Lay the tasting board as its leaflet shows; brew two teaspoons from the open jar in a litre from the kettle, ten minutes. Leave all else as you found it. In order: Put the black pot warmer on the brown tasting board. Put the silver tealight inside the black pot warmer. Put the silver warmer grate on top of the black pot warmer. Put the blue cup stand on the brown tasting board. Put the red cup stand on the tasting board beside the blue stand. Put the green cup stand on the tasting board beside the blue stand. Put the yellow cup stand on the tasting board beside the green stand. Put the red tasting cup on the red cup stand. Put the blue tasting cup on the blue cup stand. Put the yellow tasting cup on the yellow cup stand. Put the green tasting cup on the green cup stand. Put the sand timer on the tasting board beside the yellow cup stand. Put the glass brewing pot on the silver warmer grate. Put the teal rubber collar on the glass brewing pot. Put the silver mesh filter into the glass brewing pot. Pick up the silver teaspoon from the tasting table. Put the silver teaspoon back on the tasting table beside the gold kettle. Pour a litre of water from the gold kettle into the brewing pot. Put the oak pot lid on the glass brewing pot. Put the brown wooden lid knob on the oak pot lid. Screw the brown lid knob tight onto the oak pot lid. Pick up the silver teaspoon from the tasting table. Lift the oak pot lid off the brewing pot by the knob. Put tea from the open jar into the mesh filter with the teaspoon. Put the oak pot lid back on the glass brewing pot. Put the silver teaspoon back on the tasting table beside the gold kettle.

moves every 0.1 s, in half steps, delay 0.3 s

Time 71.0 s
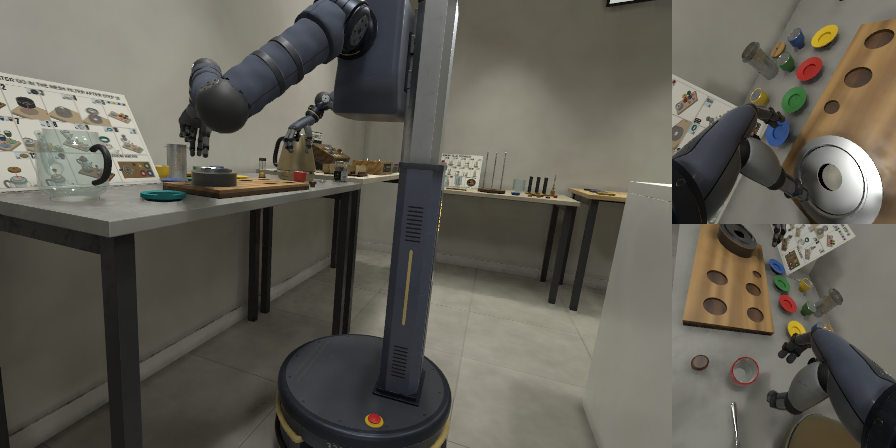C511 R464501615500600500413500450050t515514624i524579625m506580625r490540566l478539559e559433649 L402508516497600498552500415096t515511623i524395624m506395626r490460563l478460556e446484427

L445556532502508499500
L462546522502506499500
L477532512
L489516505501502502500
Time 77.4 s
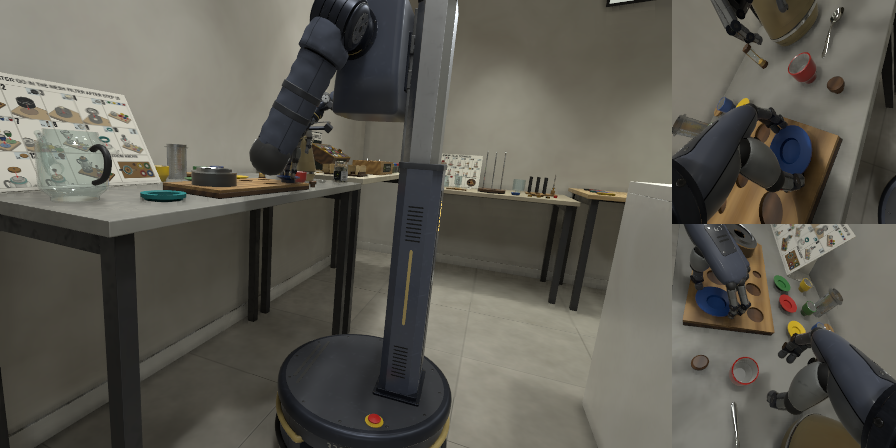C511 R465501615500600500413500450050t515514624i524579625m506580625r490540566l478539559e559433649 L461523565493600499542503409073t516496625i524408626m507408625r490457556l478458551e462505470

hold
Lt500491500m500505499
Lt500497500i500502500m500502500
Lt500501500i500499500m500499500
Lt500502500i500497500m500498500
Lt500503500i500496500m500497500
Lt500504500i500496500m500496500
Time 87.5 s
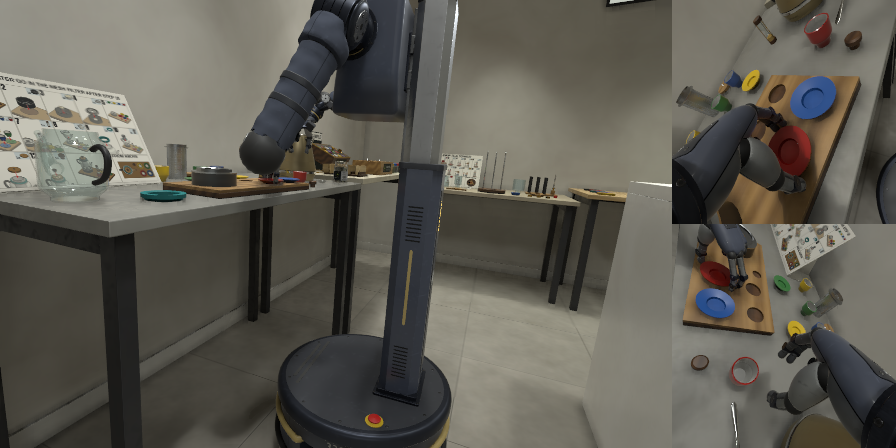C511 R464501615500600500413500450050t515514624i524579625m506580625r490540566l478539559e559433649 L450525544497600500543501410084t515502625i524403625m506404625r490457556l478459551e462504446

L500498500t500501500l501501504
Lr500500504l500499503
L500486500l500500501
L500464500l500500501
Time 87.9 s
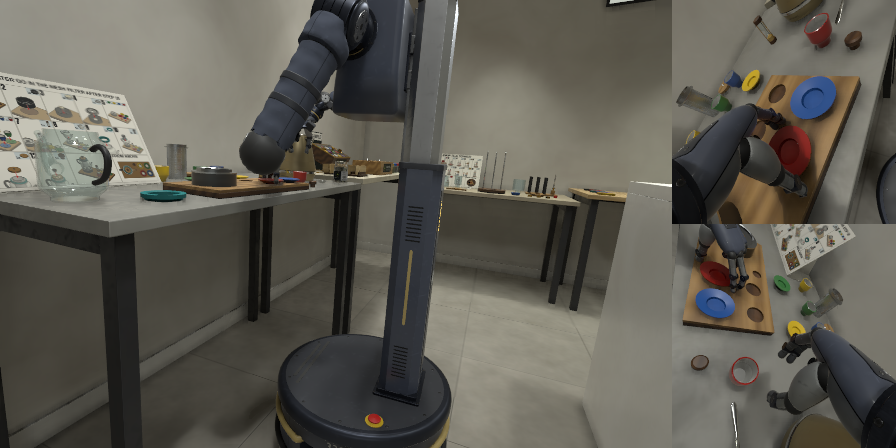C511 R464501615500600500413500450050t515514624i524579625m506580625r490540566l478539559e559433649 L450525544497600500543501410092t515506625i524399625m506400625r490460562l479461556e462504446

L493458500m500499500
L479472501
L457484506t500501500i500499500
L428486510
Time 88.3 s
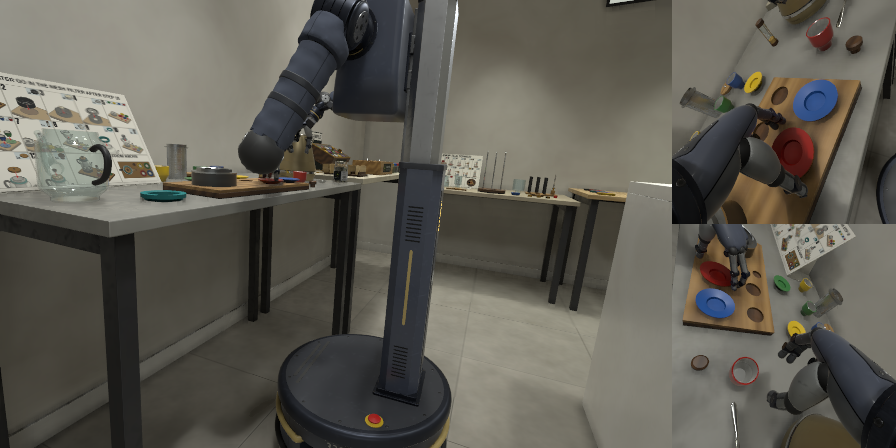C511 R464501615500600500413500450050t515514624i524579625m506580625r490540566l478539559e559433649 L450521544497600500543501410093t515507625i524399625m506400625r490460566l479461559e460503448

L408486511t500502500i500499500m500499500
L399492512502500499500
L394496512i500499500m500498500
L394498512502500499500
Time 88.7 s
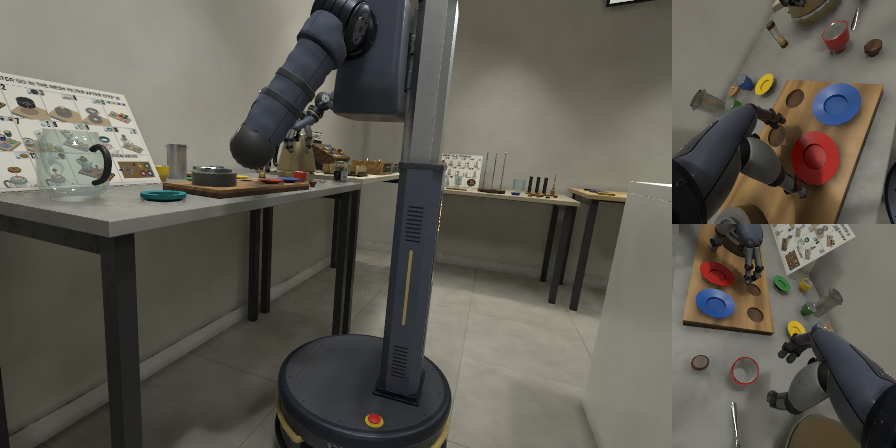C511 R465501615500600500413500450050t515514624i524579625m506580625r490540566l478539559e559433649 L441516545497600500543501410095t515508624i524398625m506399625r490460566l478461560e454501450

L397502513t500501500i500499500m500498500
L397508513500500500500i500499500
L400518511t500501500
L408528511502500499500
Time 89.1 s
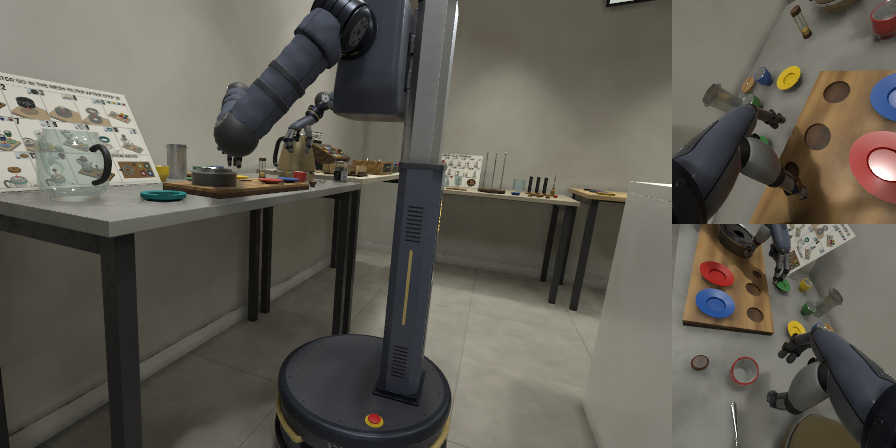C511 R464501615500600500413500450050t515514624i524579625m506580625r490540566l478539559e559433649 L415515548499600500542501409096t515509624i524397625m506397625r490460566l478461560e444493454

L425532509
L451526505
L475518502
hold
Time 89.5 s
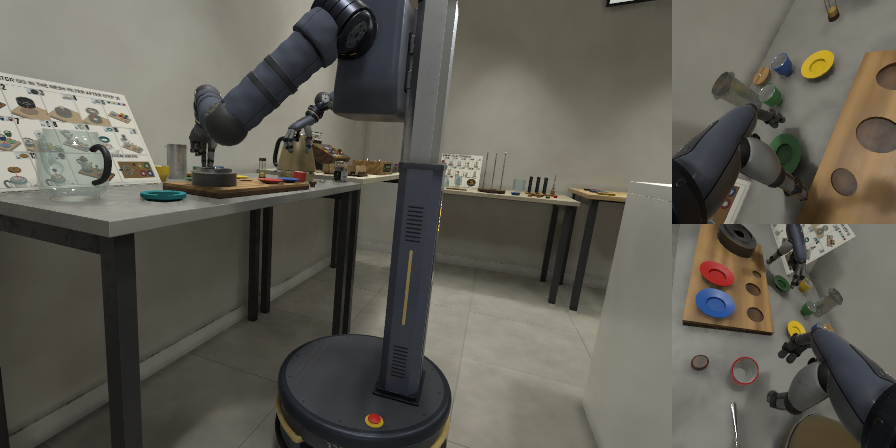C511 R464501615500600500413500450050t515514624i524579625m506580625r490540566l478539559e559433649 L396519550500600500542500409096t515510624i524396625m506396625r490460566l478461560e439489458

hold
hold
L500500500
L500506500t500499501i500502501m500501500
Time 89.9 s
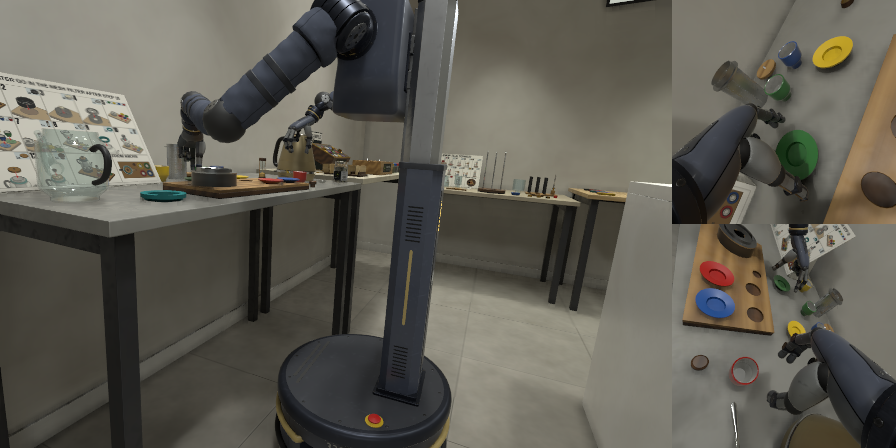C511 R464501615500600500413500450050t515514624i524579625m506580625r490540566l478539559e559433649 L389523551500600501542501409096t515510624i524396625m506396625r490460566l478461560e438488461

L500514500
L500520500t500497501
L500522500t500493502i500503501m500503500r500500499l500500499
L500518500t500497501i500498499m500501500r500500501l501500500
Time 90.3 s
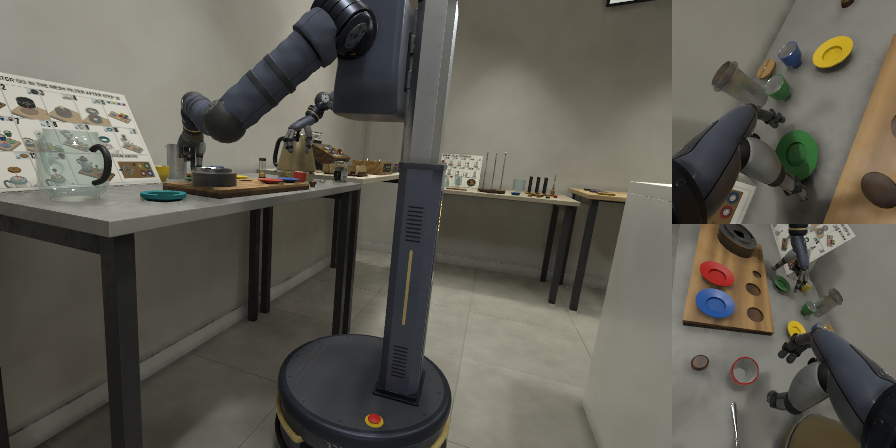C511 R464501615500600500413500450050t515514624i524579625m506580625r490540566l478539559e559433649 L389523551500600501542501409096t515510624i524396625m506396625r490460566l478461560e438488461

Lt500493501i499500500m500503500r500500499l501500499
Lt500490501i500502500m500504500r500500497l501500497
Lt500502499i500499499m500503500r500500501l500500501
Lt500497499i501506499m500510500r500500502l500500501
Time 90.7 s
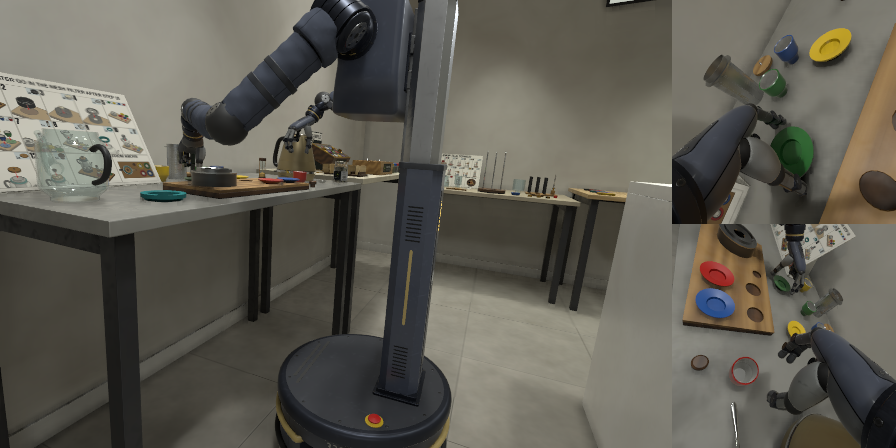C511 R464501615500600500413500450050t515514624i524579625m506580625r490540566l478539559e559433649 L389527551500600501542501409090t515504625i524400626m506398625r490460565l479461559e439490461

Lt500496498m500510500r500500502l500500502
Lt500494499i500504498m500505500
Lt500502500i500496499
Lt500497501m500503500r500500499l500500499
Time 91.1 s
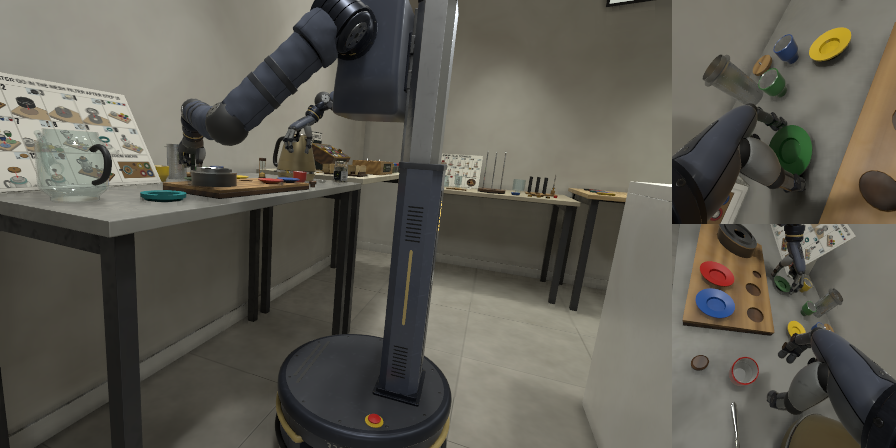C511 R464501615500600500413500450050t515514624i524579625m506580625r490540566l478539559e559433649 L389527551500600501542501409078t515499625i524406627m506406625r490460566l479461559e439490461

Lt500491501i500500501m500506500r500500497l500500497
Lt500488500i500504501m500507499l501500497
Lr500500497
Lt500489500i500504500m500509499r500500497l501499497
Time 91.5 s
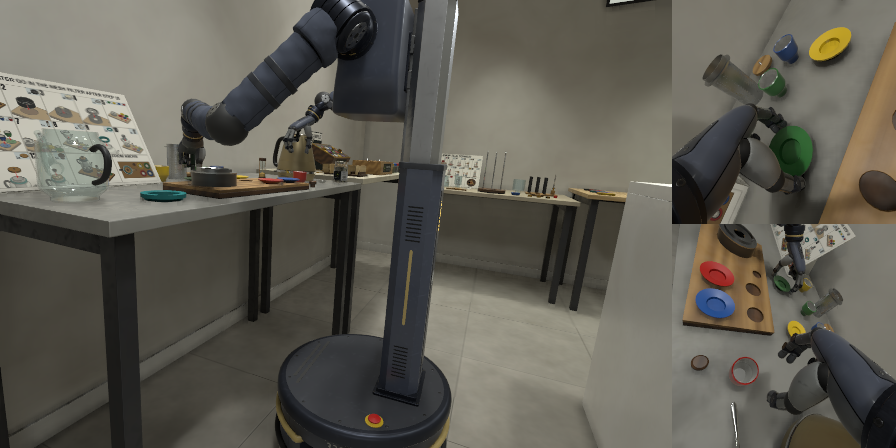C511 R464501615500600500413500450050t515514624i524579625m506580625r490540566l478539559e559433649 L389528551500600501542501409077t515498625i524404626m506408625r490460566l479461559e439490461

Lm500511499
Li499504500r500500497l500500498
Lt499489500r500500497l500500498
hold
hold
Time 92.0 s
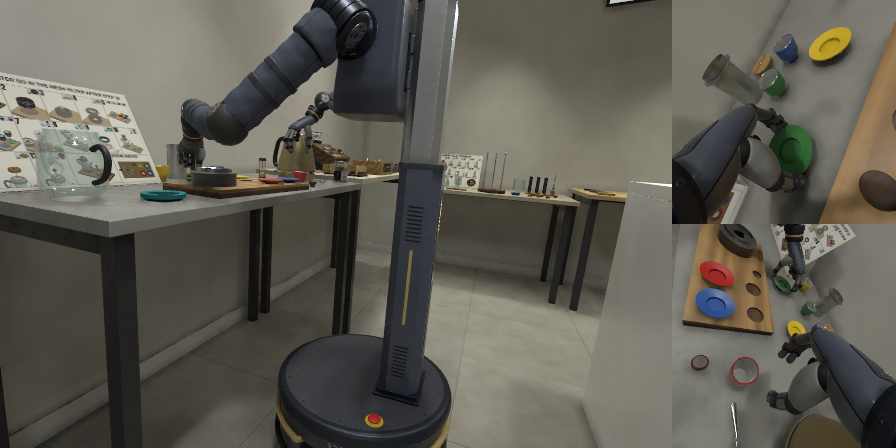C511 R464501615500600500413500450050t515514624i524579625m506580625r490540566l478539559e559433649 L389528551500600501542501409073t516496625i524408626m506408625r490460561l479460555e439490461

L500498500t499488500i500502500m500509500r500499498l500499499
L502494499
L503480501
L507466503t500488500r499499499l500499499
L531456516
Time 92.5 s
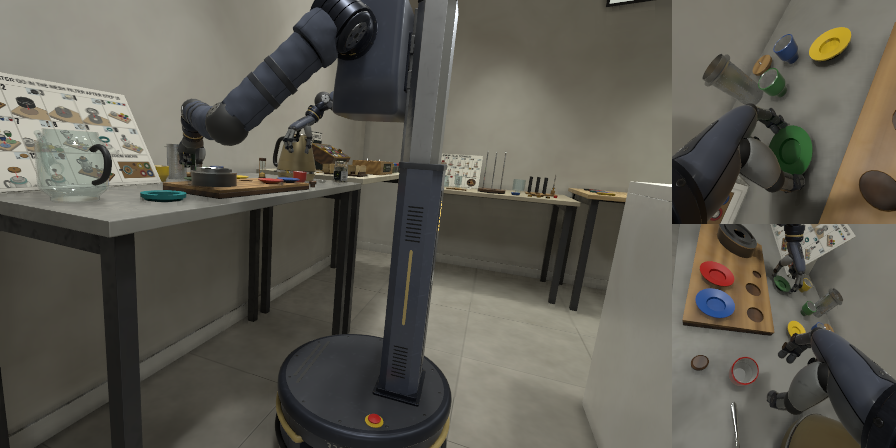C511 R464501615500600500413500450050t515514624i524579625m506580625r490540566l478539559e559433649 L389528551500600501542501409073t515497625i523408626m506409625r490460558l479460553e439490461

L559450529
L577462539m500510499r500498499
L586478543
L590490545
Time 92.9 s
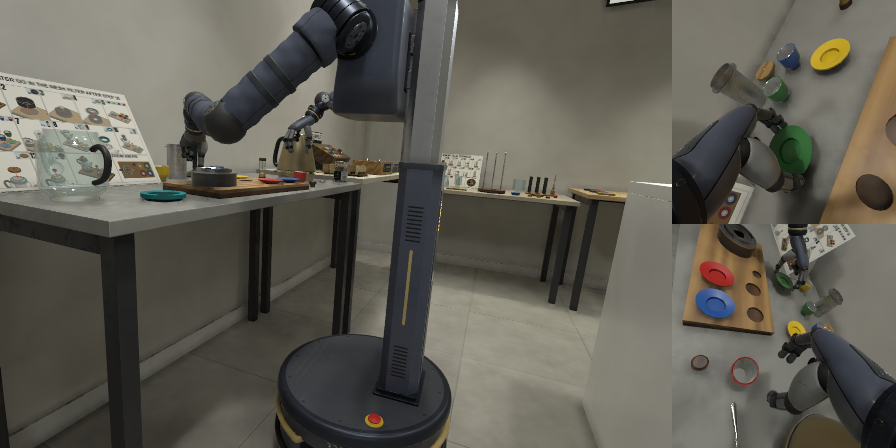C511 R464501615500600500413500450050t515514624i524579625m506580625r490540566l478539559e559433649 L392521553500600501542501409073t515496625i523408626m506408625r490458557l478459551e438489461

L591496547500500500500
L591500547
L591502547
L587508544
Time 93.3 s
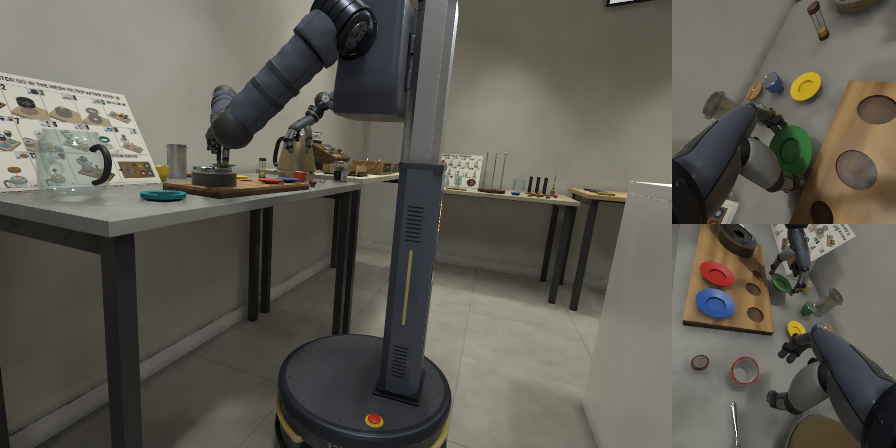C511 R464501615500600500413500450050t515514624i524579625m506580625r490540566l478539559e559433649 L410515562499600501542501409073t515496625i523408626m506408625r490457556l478459551e442492466

L579512540
L559512529
L538510519
L517508508
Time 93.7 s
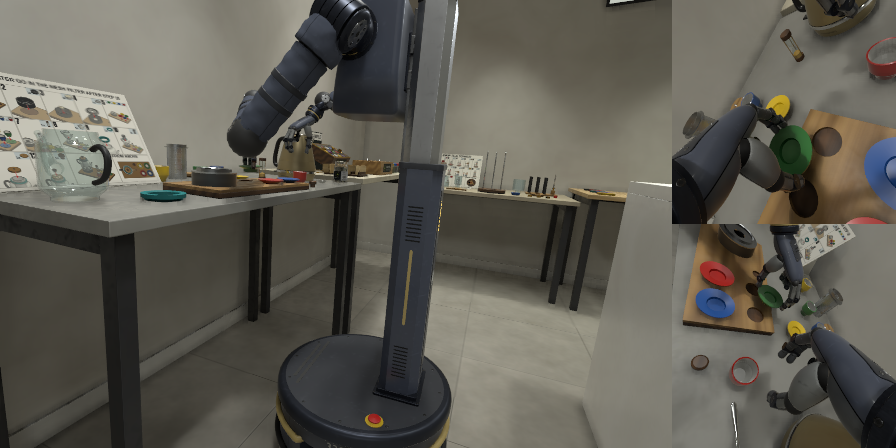C511 R464501615500600500413500450050t515514624i524579625m506580625r490540566l478539559e559433649 L432517573499600501542501409073t515496625i523408626m506409625r490457556l478459551e450497477

hold
L499500498
hold
hold
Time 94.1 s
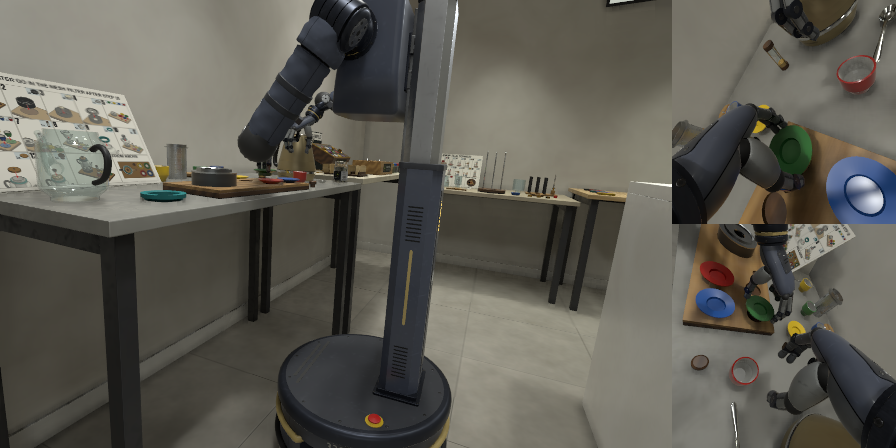C511 R464501615500600500413500450050t515514624i524579625m506580625r490540566l478539559e559433649 L439519577499600501542501409073t515496625i523408626m506409625r490457556l478459551e452499479

hold
L500502500
L499506498499500503500
L501512497
L501516497499500503500
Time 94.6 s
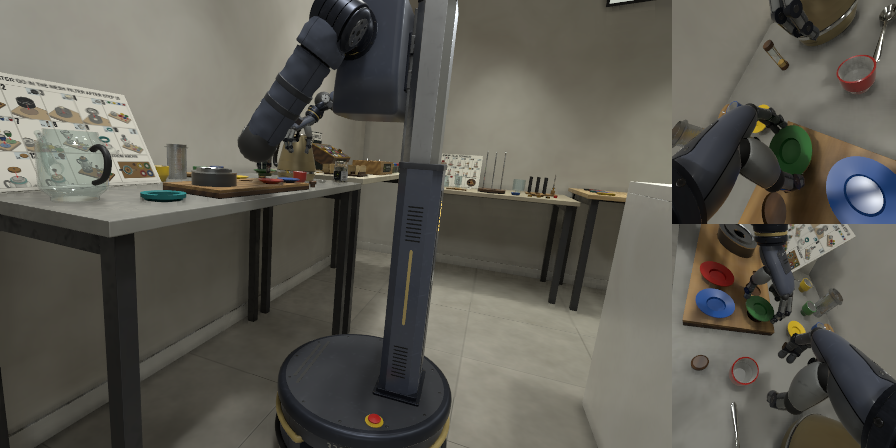C511 R464501615500600500413500450050t515514624i524579625m506580625r490540566l478539559e559433649 L439519577499600501542501409073t515496625i523408626m506409625r490457556l478459551e452499479

L502518499e498500494
L502518499
L500512500
L499506498
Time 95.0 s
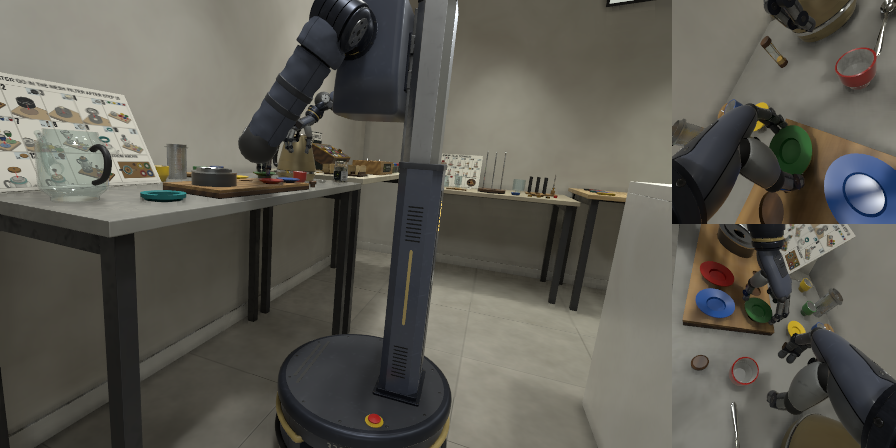C511 R464501615500600500413500450050t515514624i524579625m506580625r490540566l478539559e559433649 L439522576497600500542501409073t515496625i523408626m506409625r490457556l478459551e453499478

L500502500
hold
L500500500
hold
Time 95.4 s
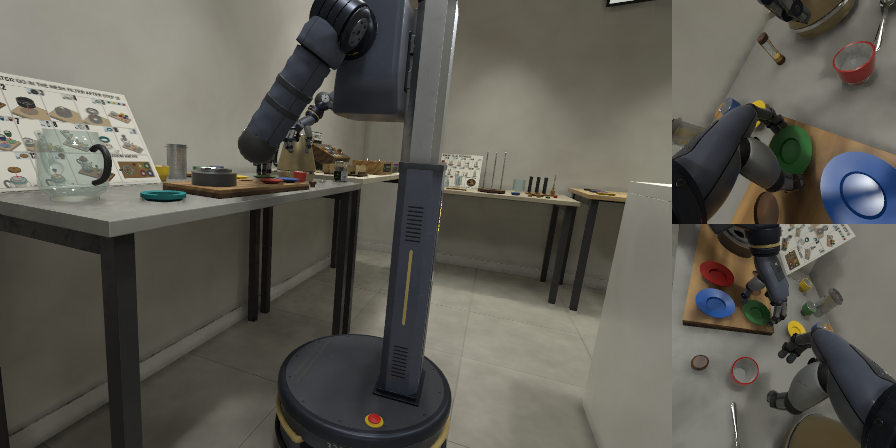C511 R464501615500600500413500450050t515514624i524579625m506580625r490540566l478539559e559433649 L439524576497600500542501409073t515496625i523408626m506409625r490457556l478459551e453499477

Lt499491500i501502500m500507499
Lt500497500i500501500m500502500
Lt500501500i500499500m500499500
Lt500502500i499497500m500498500
Lt500503500i500496500m500497500
Lt500504500i500495500m500496500
Lt500508500i500494500m500493500r500502503l500501501
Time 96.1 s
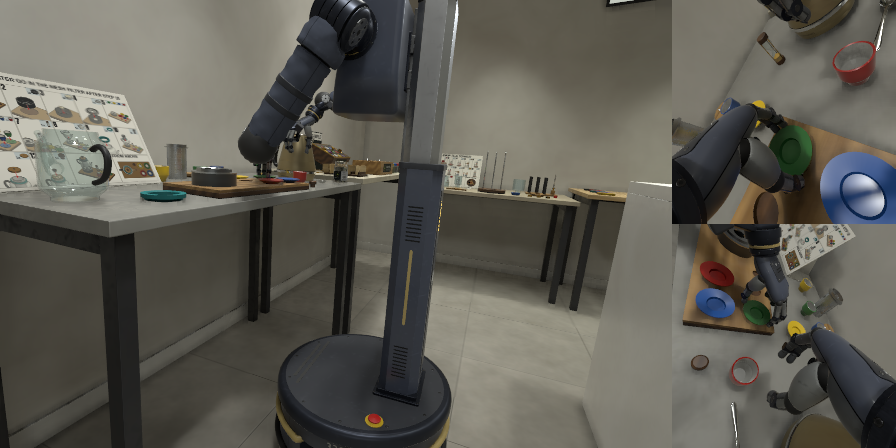C511 R464501615500600500413500450050t515514624i524579625m506580625r490540566l478539559e559433649 L439524577497600500542501409078t515499624i523406626m506406625r490457556l478459551e453499477

Li500496500r500503504l501502505
Lr500502507l500501504
Ll500501503
Lr500501503l500500502
Lr500500502
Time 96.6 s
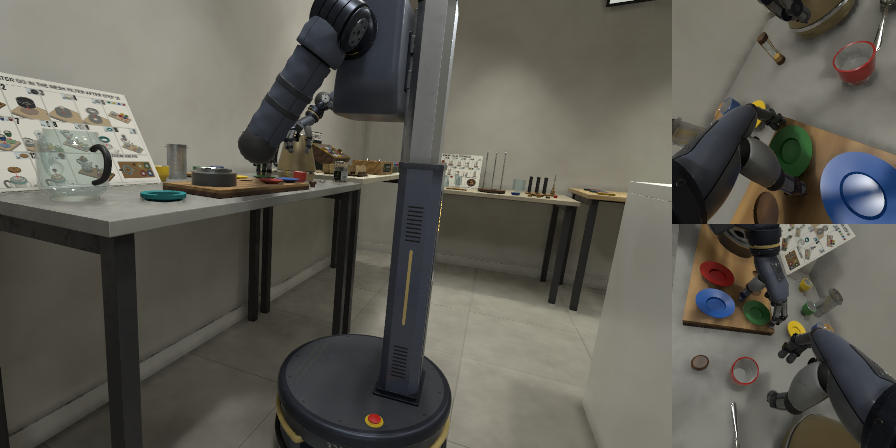C511 R464501615500600500413500450050t515514624i524579625m506580625r490540566l478539559e559433649 L439524577497600500542501409092t515506624i523399626m506400625r490459558l478460553e453499477

L500494500r500500502l501500502
L500474500r500500502
L498458501r500500502l500500502
L489466509
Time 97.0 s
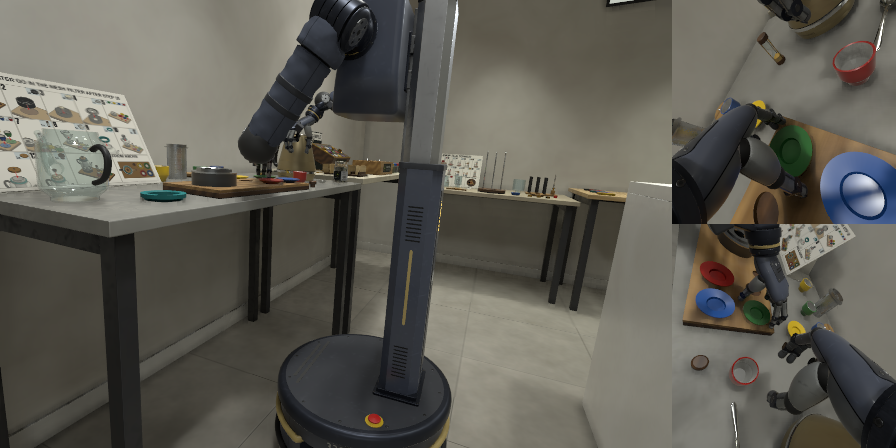C511 R464501615500600500413500450050t515514624i524579625m506580625r490540566l478539559e559433649 L439524577497600500542501409093t515507624i523399626m506399625r490460564l478460557e453499477

L477480519t500502500i500498500m500498500
L455488538499500498500l501500501
L434492553t500502499i500497499m500497500
L426498563499500498500e455442549
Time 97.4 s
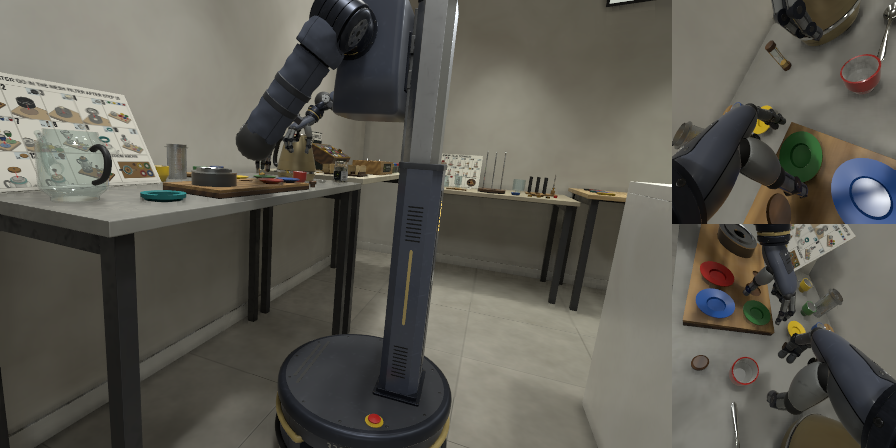C511 R465501615500600500413500450050t515514624i524579625m506580625r490540566l478539559e559433649 L437517578497600500542501409093t515507624i524399626m506399625r490460566l478460559e451498480

L423506565t500502500e441424545
L424518560502500499500e447420543
L431528553e464428544
L451526538502498499500e480448536
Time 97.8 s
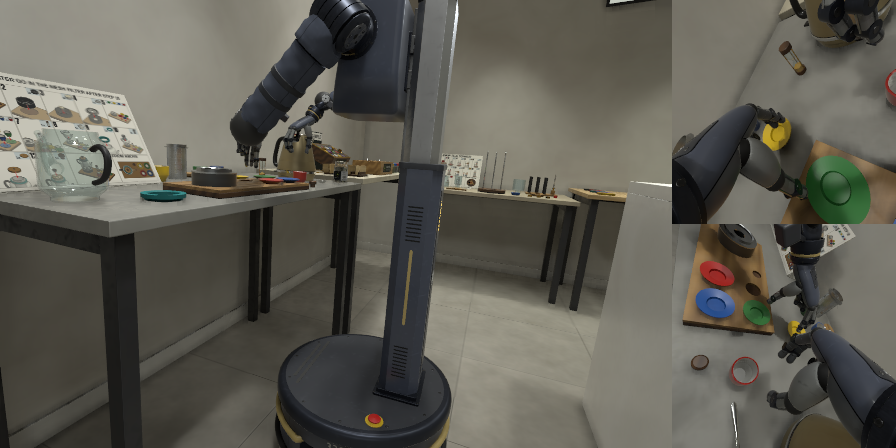C511 R464501615500600500413500450050t515514624i524579625m506580625r490540566l478539559e559433649 L421517592499600499542499409096t515510624i524396625m507396625r490460566l479461560e441485492

L470520524e490468525
L485512510e495486510
Le498496501
hold
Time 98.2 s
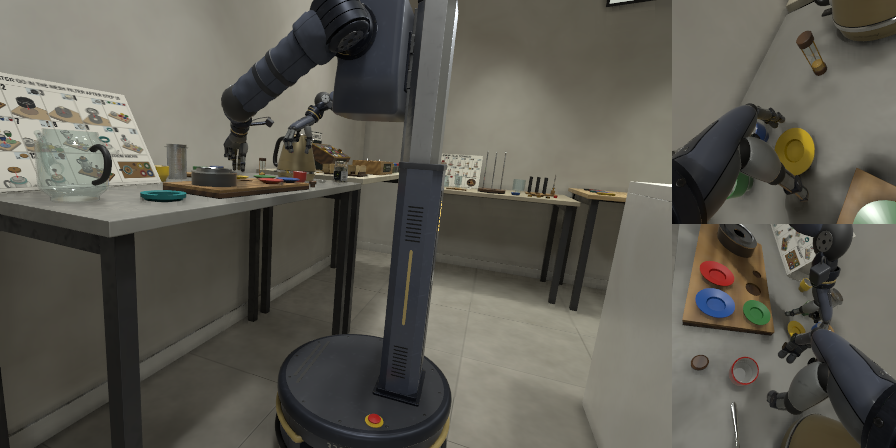C511 R464501615500600500413500450050t515514624i524579625m506580625r490540566l478539559e559433649 L411522600500600499543499410096t515511623i524396625m506396625r490460566l479461560e436474499

hold
L503510501t500498501i500502501m500501500
L501520502503500501500t500497501i500503501m500503500e499500498
L501524502t500494501i500505501r500500499e498498497
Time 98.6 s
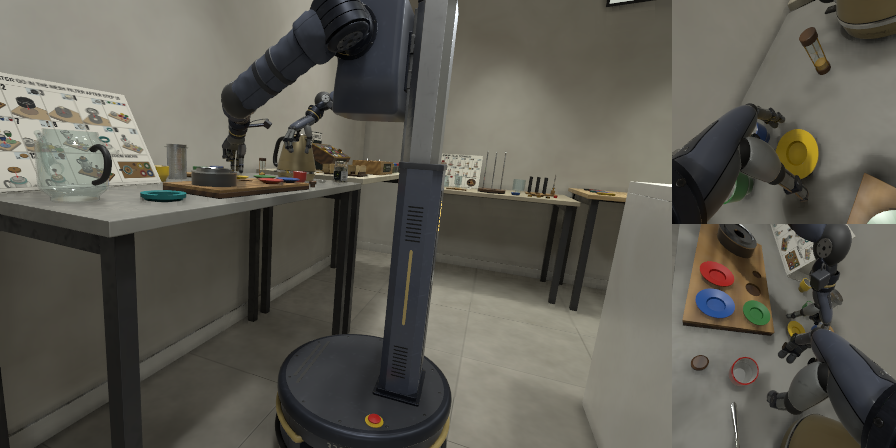C511 R464501615500600500413500450050t515514624i524579625m506580625r490540566l478539559e559433649 L409523601500600500543500410096t515511623i524396625m506396625r490460566l479461560e436472500

L499520498t500499500i500502500r500500499e498500497
L502512499501500502500t500496501i500501500m500503500e499500498
Lt500502500i500499500m500501500r500500501
hold
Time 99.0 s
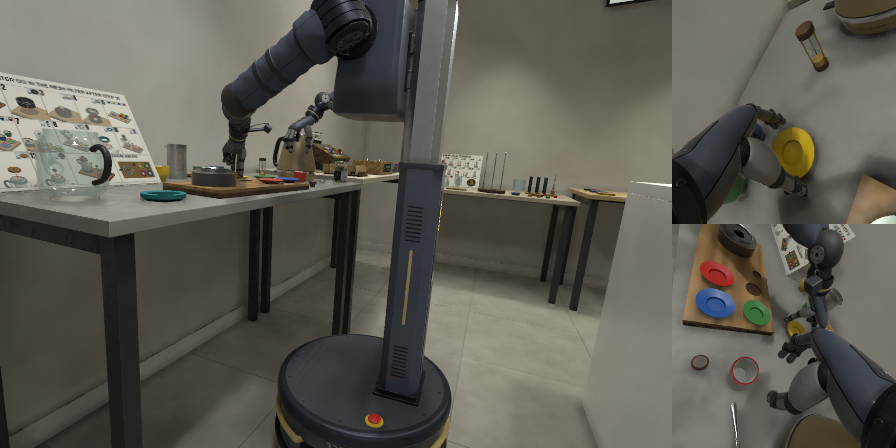C511 R464501615500600500413500450050t515514624i524579625m506580625r490540566l478539559e559433649 L410527601500600501543501410091t515506625i523400626m506399625r490460566l479461560e436472500

Lt500498499i500504500m500504500
Lt500490500i500511500m500512500
Lt500490500i500510500m500511500e494494499
Lt500497499i500503499m500505500
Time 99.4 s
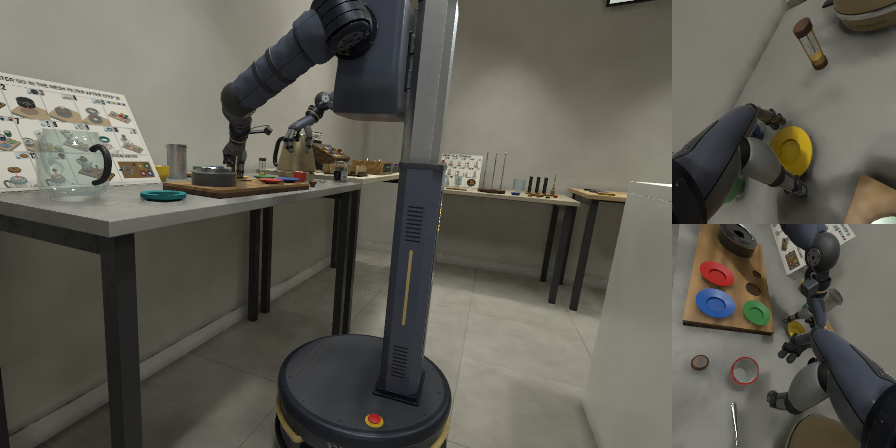C511 R465501615500600500413500450050t515514624i524579625m506580625r490540566l478539559e559433649 L410528601499600501543501410090t515506625i523401626m506401625r490460567l479461560e436472500

Li500498500r500500499
Lt500495501i500501500m500502500l500500499
Lt500489502i500504501m500505500r500500497l500500497
Lt500486501i500506500m500507499r500500497
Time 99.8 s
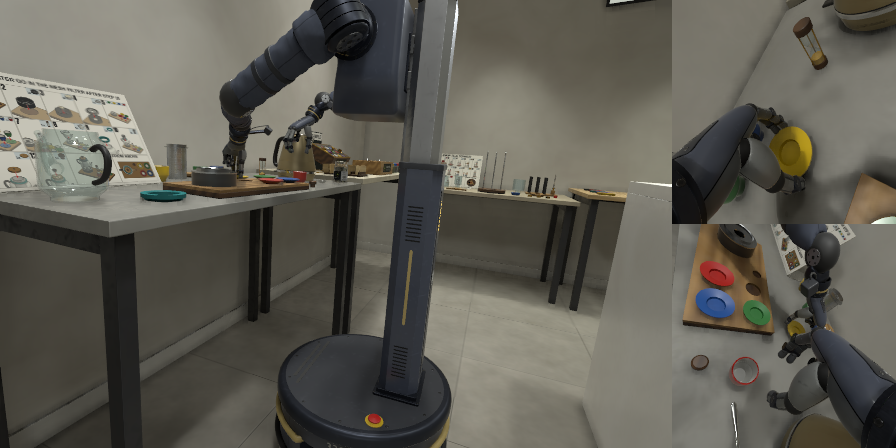C511 R464501615500600500413500450050t515514624i524579625m506580625r490540566l478539559e559433649 L410528601499600501543501410076t515500624i523408625m506409625r490460566l479461560e435471500

Lr500500497l501500497
Lr500500497l501500498
Lr500500497l500500498e496490500
Lm500507500r500500497l500500498
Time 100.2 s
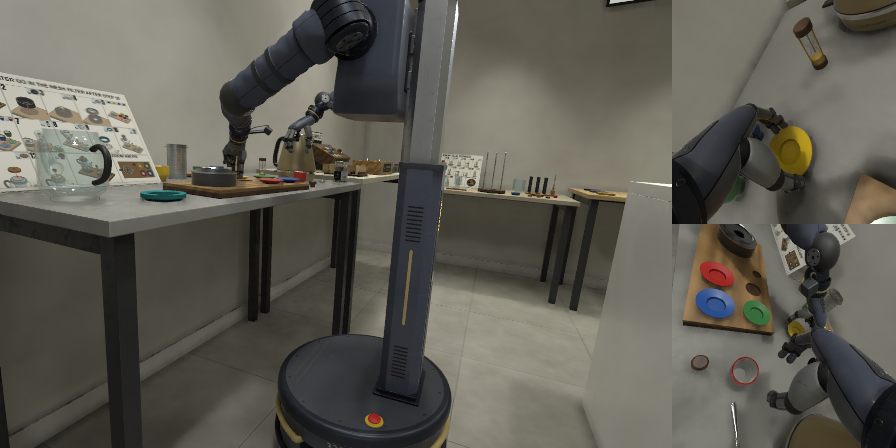C511 R464501615500600500413500450050t515514624i524579625m506580625r490540566l478539559e559433649 L410528601499600501543501410073t515498625i524409626m506410625r490460563l479460557e435471500

Lr500500497l500500498e493488500
hold
Lr500499498l500499498
hold
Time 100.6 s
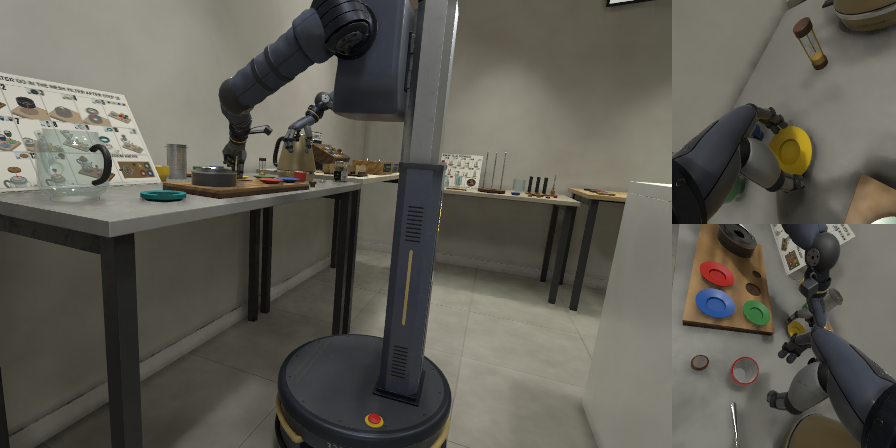C511 R464501615500600500413500450050t515514624i524579625m506580625r490540566l478539559e559433649 L410528601499600501543501410073t515497625i524409625m506410625r490460560l479460554e434470500

hold
L500498500r499499499l500499499
L500492500e492486498
L501478497e482474495
L503466489r500499499e479474485
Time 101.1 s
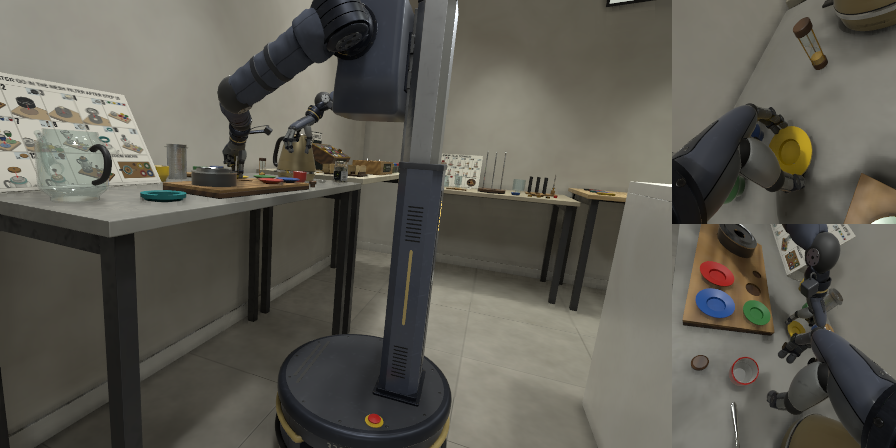C511 R464501615500600500413500450050t515514624i524579625m506580625r490540566l478539559e559433649 L410528601499600501543501410073t515497625i524409625m506410625r490459558l479459552e434469500

L516456462
L527452431
L535462409
L539480400
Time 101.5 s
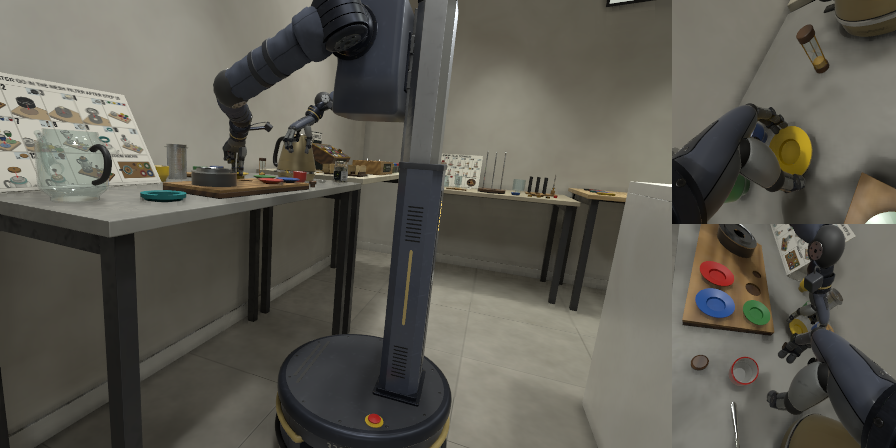C511 R464501615500600500413500450050t515514624i524579625m506580625r490540566l478539559e559433649 L410522599499600501543502410073t515497625i524409625m506410625r490458557l478458551e429464495

L540494399
L541500401499502498500
L538506403
L535512409
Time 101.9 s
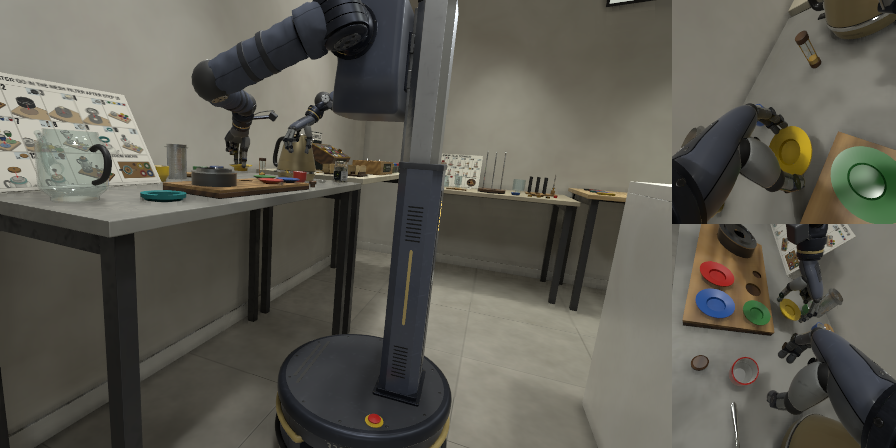C511 R464501615500600500413500450050t515514624i524579625m506580625r490540566l478539559e559433649 L417516582498600502543502410073t515497625i524409625m506410625r490458556l478458551e424465479

L528514432
L518512458
L507508481
hold
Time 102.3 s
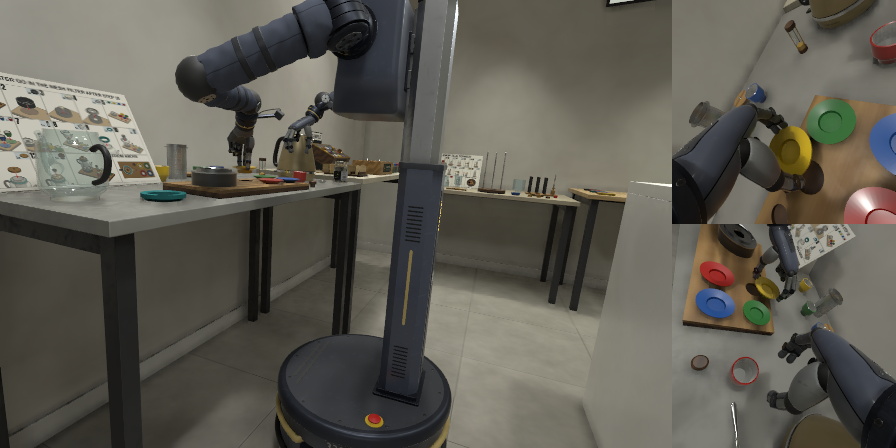C511 R464501615500600500413500450050t515514624i524579625m506580625r490540566l478539559e559433649 L426517559499600502542502409073t515497625i524409625m506410625r490458556l478458551e424468455

hold
hold
L500502500
L500506500498500501500
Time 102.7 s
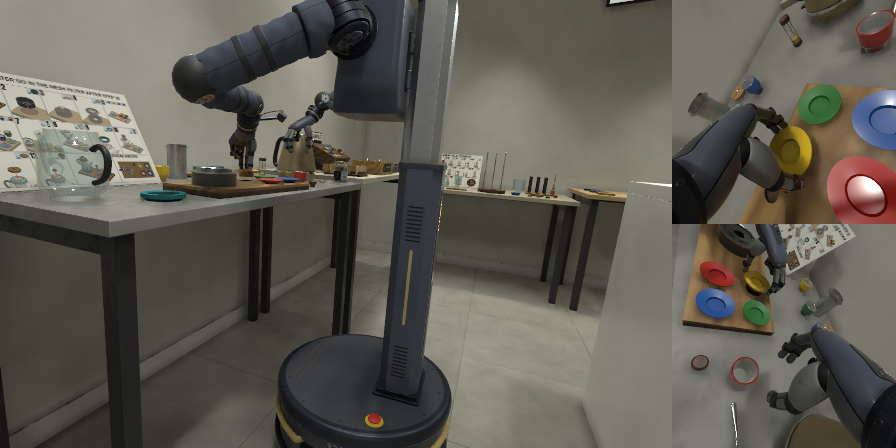C511 R464501615500600500413500450050t515514624i524579625m506580625r490540566l478539559e559433649 L428519556499600501542502409073t515497625i524409625m506410625r490458556l478458551e425469453

L503514501
L503518501499500503500
L503516501499500503500
L500514500
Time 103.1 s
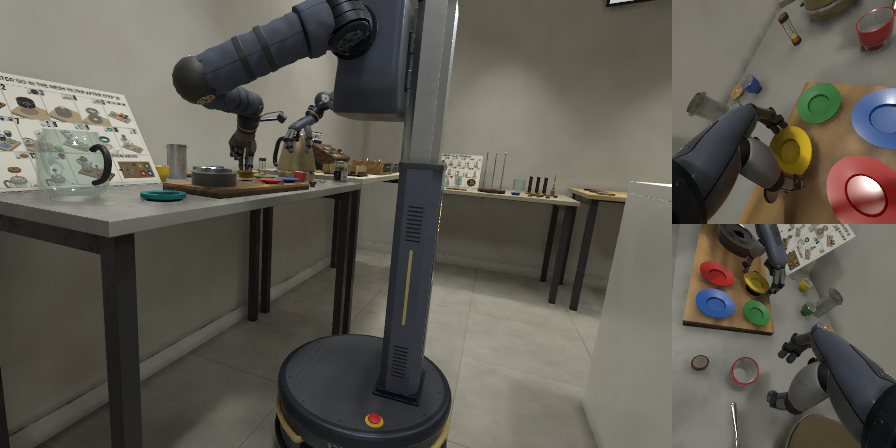C511 R464501615500600500413500450050t515514624i524579625m506580625r490540566l478539559e559433649 L428520556499600500542501409073t515497625i524409625m506410625r490458556l478458551e425470453

L500512500
L500508500
Lt501489500r500499499
hold
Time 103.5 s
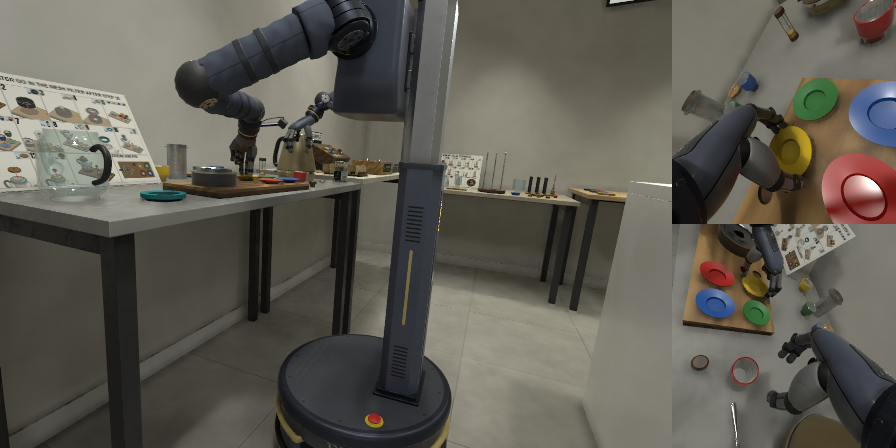C511 R464501615500600500413500450050t515514624i524579625m506580625r490540566l478539559e559433649 L428524556498600500542501409073t515497625i524409625m506410625r490458556l478458551e426471454

hold
R503508493500496500500t500498500i500502500m500502500 Lt500494501i499503501m500504500
R505516485500492500500t500496500i500505500m500504500 Lt499500500i500499500m500499500r500501500
R505528478500486500500t500493500i500508500m500507500 Lt500501500i500498500m500498500
R507538474500478500500t500496500i500503500m500503500 L500494500t500502500i500497500m500497500
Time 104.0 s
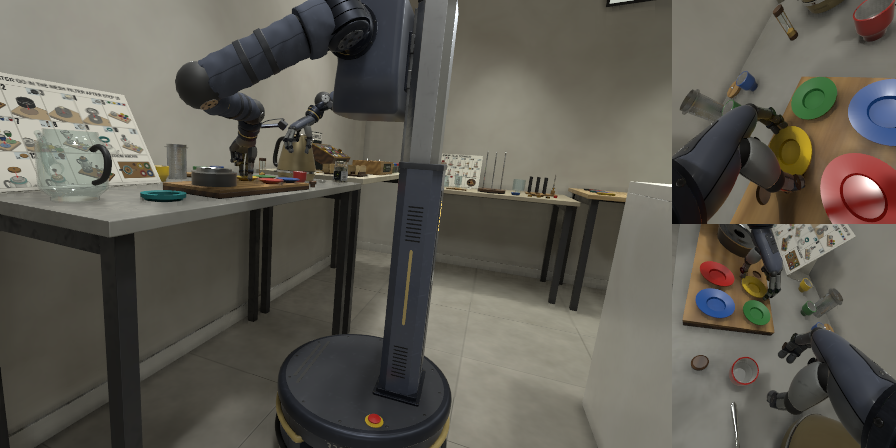C511 R465501614500600500414500449051t515514624i524580625m506580625r490540566l478539559e558433649 L428524556497600500542501409073t516498625i524409625m506410625r490457556l478458551e426472454

R509544473500474500500t500491500i500508500m500508500 L500476500t500504500i500496500m500496500
R507546474500474500500i500506500 L499458498t500508500i500492500m500492500r500501502l500501501
R506538480500480500500 L494462487500498500500t500506500m500493500r500501504l500501504
R504526488500488500500 L486476471499494498500r500501507l500501503
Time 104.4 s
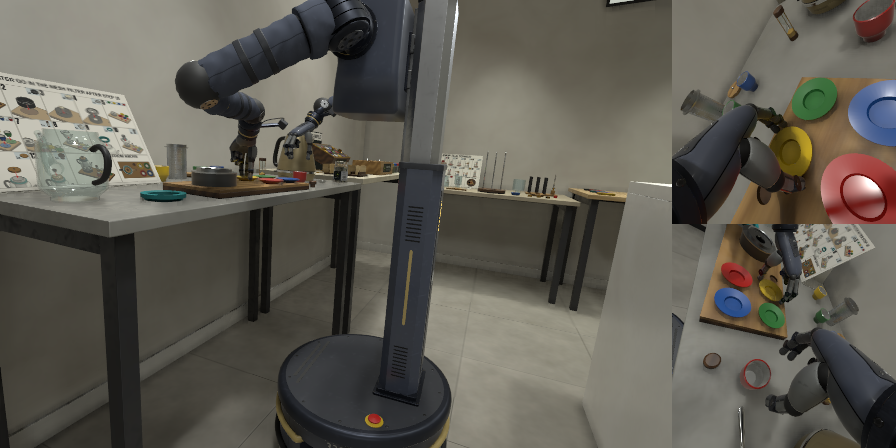C511 R466509609500600500423500437064t515507624i524587625m506587625r490540566l478539559e555436649 L428522556497600500542501409080t515501625i524405626m507406625r490458556l478458551e426471454

R503512493 L475476445499490498500l501501505
R501502497 L464470421500488500500r500500504l501501504
L459468408500482500500r500500502l501501504
L456468405501476497500r500500502l500500502e516464412
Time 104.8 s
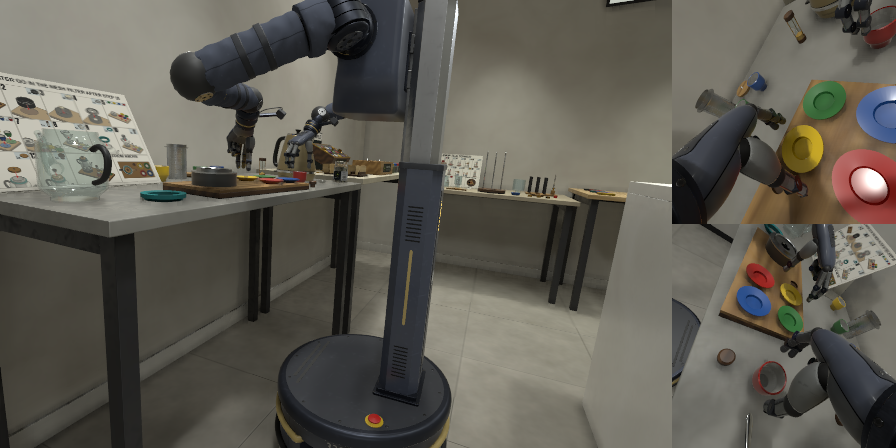C511 R467515606500600500430500429075t515502624i524592625m506592625r490540566l478539559e552440650 L425515549498600500546501411093t515507625i524399626m507400625r490460562l478460555e425467447

L454470404499476498500r500500502e519458415
L454470404499478498500l500500501
L454472404499476498500
L454474404499476498500
